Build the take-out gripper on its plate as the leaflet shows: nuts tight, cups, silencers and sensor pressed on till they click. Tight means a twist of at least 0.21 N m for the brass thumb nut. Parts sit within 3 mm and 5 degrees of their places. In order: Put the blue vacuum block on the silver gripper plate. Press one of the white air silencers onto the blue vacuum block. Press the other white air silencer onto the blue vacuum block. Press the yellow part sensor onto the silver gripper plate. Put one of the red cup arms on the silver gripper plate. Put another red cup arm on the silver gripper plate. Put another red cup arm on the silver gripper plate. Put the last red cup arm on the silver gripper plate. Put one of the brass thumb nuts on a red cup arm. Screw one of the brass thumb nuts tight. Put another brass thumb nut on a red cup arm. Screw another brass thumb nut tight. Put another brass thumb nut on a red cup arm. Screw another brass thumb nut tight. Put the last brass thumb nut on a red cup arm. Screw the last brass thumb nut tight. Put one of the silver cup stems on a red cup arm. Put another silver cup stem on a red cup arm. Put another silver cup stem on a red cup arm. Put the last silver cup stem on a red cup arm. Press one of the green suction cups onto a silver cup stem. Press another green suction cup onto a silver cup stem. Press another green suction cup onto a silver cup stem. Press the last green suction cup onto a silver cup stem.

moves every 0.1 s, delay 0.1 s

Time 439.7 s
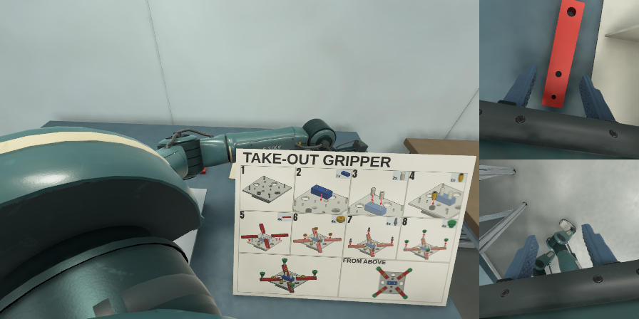C540 R621592195501600500495500400061e587540127 L566624356541591495486501401058e470576345 E550540

L500510500
L500505500
hold
hold
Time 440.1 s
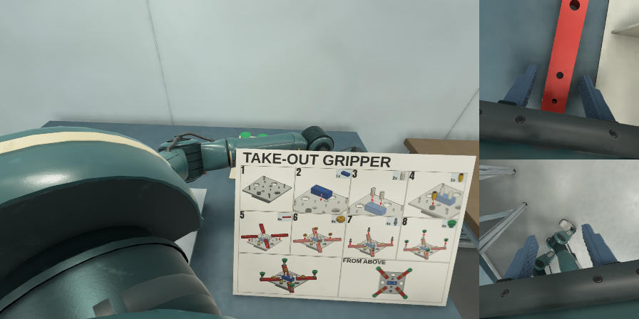C540 R621592195501600500495500400061e587540127 L566627356541591495486501401058e470577344 E550540

L500500500500500500460
L500500500500500500460
L500500500500500500460
L500500500500500500460
L500500500500500500463
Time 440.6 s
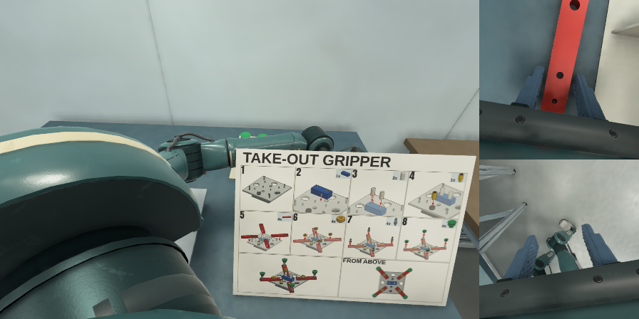C540 R621592195501600500495500400061e587540127 L566627356541591495486501401032e470577344 E550540

hold
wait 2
L499496500
L499492500
L496487504500499500500
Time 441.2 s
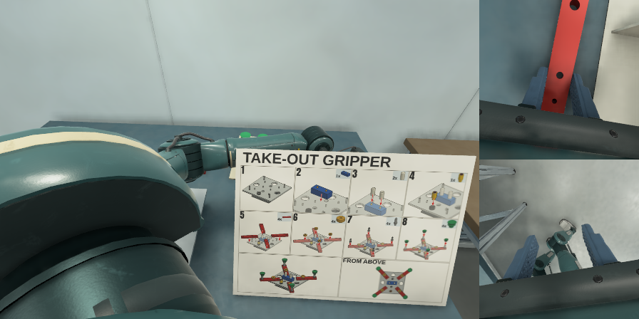C540 R621592195501600500495500400061e587540127 L566626356541591495486501401032e469577344 E550540

L490484508499497500500
L480480517499495500500
L470477525500493499500
L463475530500492500500
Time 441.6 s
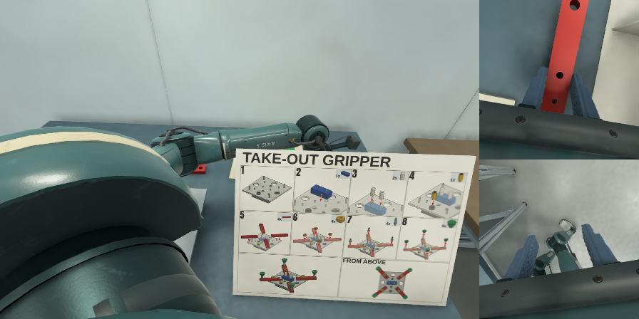C540 R621592195501600500495500400061e587540127 L559619362541591497492500400032e461572347 E550540

L459474533500491500500
L456473532500489500500
L455473529500489500500
L452471525500489500500
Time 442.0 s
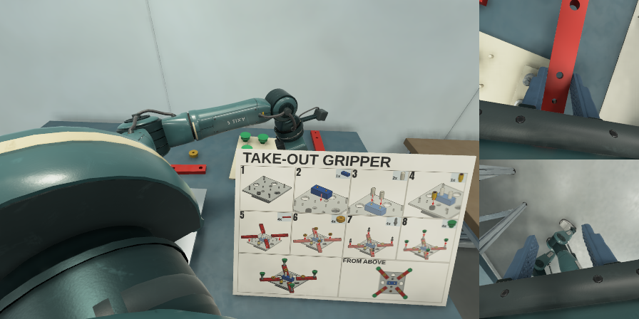C540 R621592195501600500495500400061e587540127 L541607376541591503507500400032e446563348 E550540

L450471520500488500500
L450471513500487500500
L451469505500487501500
L451468496500487501500
